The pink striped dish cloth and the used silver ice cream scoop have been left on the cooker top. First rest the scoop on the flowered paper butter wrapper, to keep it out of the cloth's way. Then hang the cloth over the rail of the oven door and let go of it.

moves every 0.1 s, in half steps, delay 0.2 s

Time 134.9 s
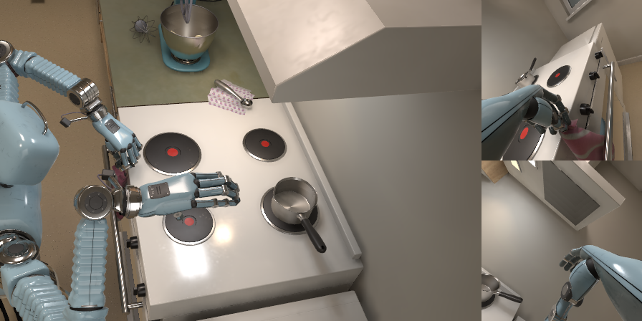C548 R518720412551585513582447523108t516523626i525655627m507655627r489656622l472656603e462750338 L456807506491599505414490550000t514416625i525409628m506406628r489410623l472407607e362762558

L489504498498518499500e494498498
L487504497498518499500
L483506496498518499500
L480508496498518499500
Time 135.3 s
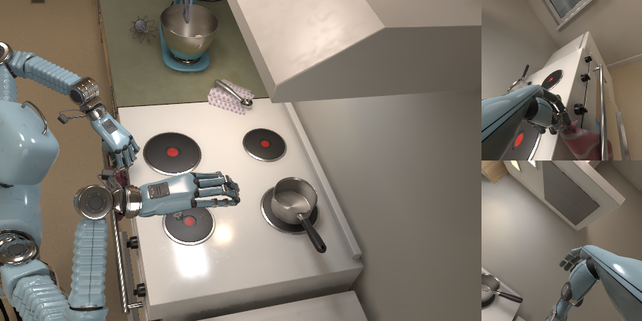C548 R518720412551585513582447523108t516523626i525655627m507655627r489656622l472656603e462750338 L453808506493600505422491562000t514416625i525409628m506405628r489410623l472407607e359763558

L477510496497518500500
L476512498496518499500
L474514496496520499500
L473514495497520497500
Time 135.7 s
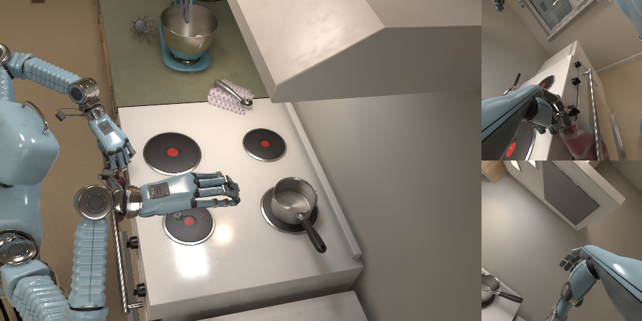C548 R518720412551585513582447523108t516523626i525655627m507655627r489656622l472656603e462750338 L448810505495600505432493573000t514416625i525409628m506405628r489410623l472407607e357766557

L474514496495518496500
L473514495494518498500
L474512496496520499500
L474514496496520499500
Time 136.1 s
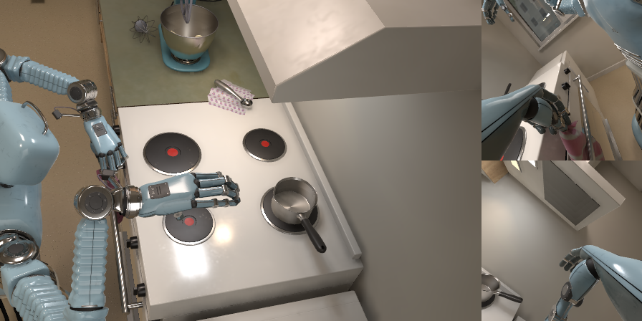C548 R518720412551585513582447523108t516523626i525655627m507655627r489656622l472656603e462750338 L443813504498600502441497581000t514416625i525409628m506405628r489410623l472407607e354769557

L474516496497520497500
L471516496497520497500
L468524494496518499500e488504495
L466534494496518499500
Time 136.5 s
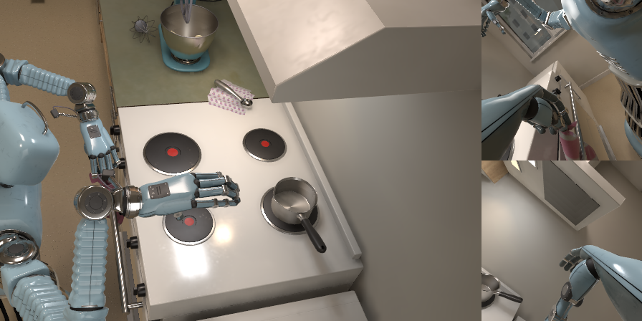C548 R518720412551585513582447523108t516523626i525655627m507655627r489656622l472656603e462750338 L438816503500600499454501589000t514416625i525409628m506405628r489410623l472407607e352772556

L466542494497516500500
L467546495499514502500
L467548495500512500500
L467548495498510499500
